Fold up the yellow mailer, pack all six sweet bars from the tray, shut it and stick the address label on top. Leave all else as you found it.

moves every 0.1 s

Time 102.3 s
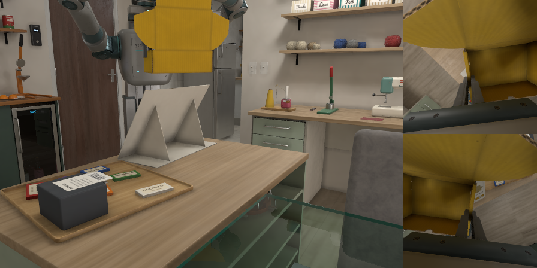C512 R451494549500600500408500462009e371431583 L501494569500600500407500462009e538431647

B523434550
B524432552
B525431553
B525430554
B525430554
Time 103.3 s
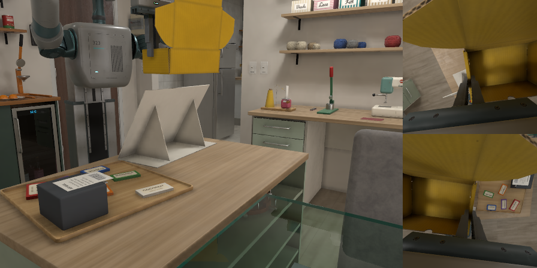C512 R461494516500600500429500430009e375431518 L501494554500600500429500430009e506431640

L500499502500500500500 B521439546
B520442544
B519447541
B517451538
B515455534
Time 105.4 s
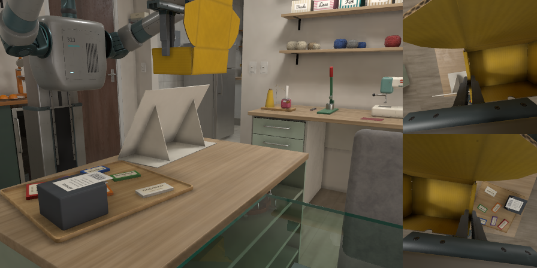C512 R475494499500600500448500414009e392431477 L504494545500600500448500415009e486431628

B507496500
B518489500
B527483500
B531482500
B526485499
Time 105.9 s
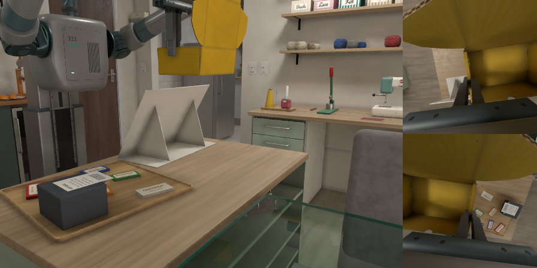C512 R482495486500600500448500415009e398432467 L511495532500600501448501415009e491431618

B516491499
hold
hold
hold
hold
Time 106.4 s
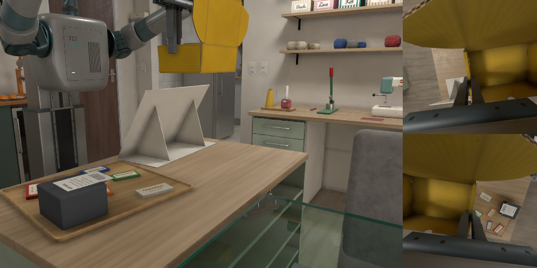C512 R481493486500600500448500415009e399431462 L510493532500600500448500415009e494430615

hold
hold
hold
hold
hold
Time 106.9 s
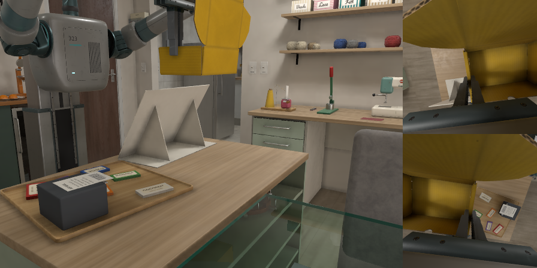C512 R482494484500600500448500415009e399431462 L511494530500600501448500415009e494430614

hold
hold
hold
R500514500 L500513500
R500529501 L501529501
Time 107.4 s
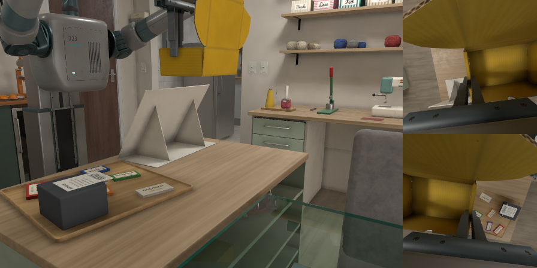C512 R482495484500600500448500415009e400432462 L511495530500600500448500415009e494431614

R502551501 L503551501
R504566500500501500500e511533492 L505566500500501500500e513534497
R505578500e513538493 L506577500e513539494
R505582500e514541495 L506581499e512542493
R503583501e515544496 L505583500e511545492
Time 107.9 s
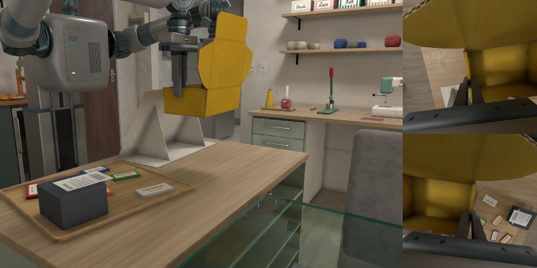C512 R485527484500600501447500415009e403446459 L514527530499600501447500415009e499445613

R502583501e515546498 L504583500e509546490
R501581501e514547500 L502581501e508547490
R500578501e513546501 L500577501e505546489
R499569501e512542503 L499568501e503542489
R498558501e510537504 L499558501e501536489
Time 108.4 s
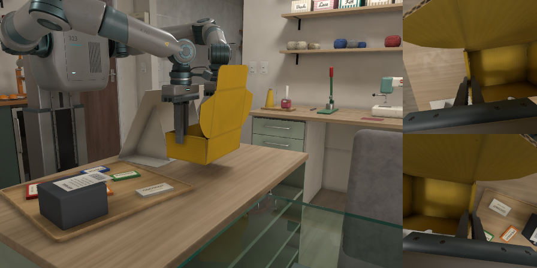C512 R485559484500600501447501415009e408465458 L515559530499600501447500415009e503464610

R498543500e508529504 L499543500
R499531500e508522505 L499531500
R499521500 L499521501
R499515501499500500500 L499515501500500499500
R499509501 L499508501
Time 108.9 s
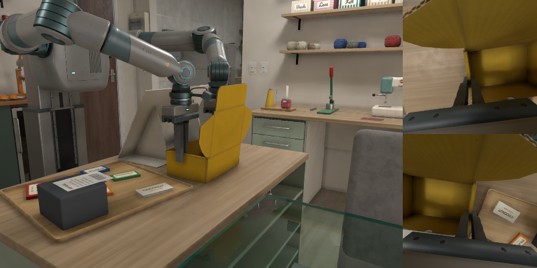C512 R485574484500600501447500415009e410473459 L515574530500600501447500415009e503473608

hold
hold
hold
R499502500500500500540 L499501500500501500540
R499502500500500500540 L499501500500501500540
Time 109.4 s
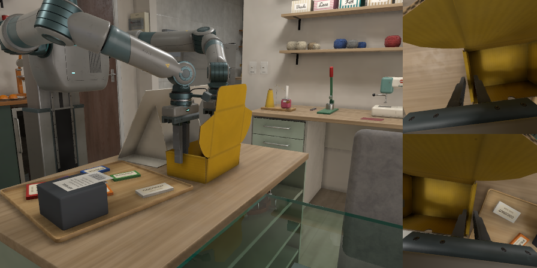C512 R485575484500600500447500415035e411474459 L515575530500600501446501416041e503474608

R499502500500500500540 L499500500500500500530
R499498501500500500520 L499498501
hold
hold
R499499500
hold
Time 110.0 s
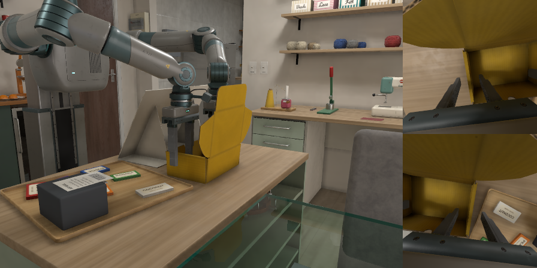C512 R485575484500600500447500415069e411474459 L515575530500600501447501415056e503474608

R499485499500499499500 L501487502499501500500
R497459498500498499500 L504464505498501499500
R492444490500489499500 L513448514493505494500
R483449478500475499500e476474483 L526448526485511488500e511467563
R476468466500462498500e467486477 L538457534478517483500e512477587
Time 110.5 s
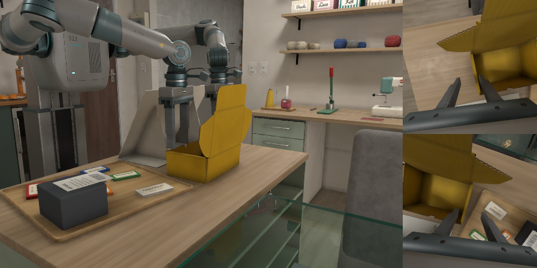C512 R482559479501600500463501407069e405466455 L521559536509599489440497420056e505465619

R473484459500456498500e464497475 L546464536473521480500e508490599
R473495457500454498500e463505475 L553470526472521479500e503507590
R472500457500454498500e464508477 L560478512474520480500e499518570
R472504457500454497500e465511479 L566486497476518482500e499527543
R471511457500454497500e466515481 L569492488478516483500e500531522
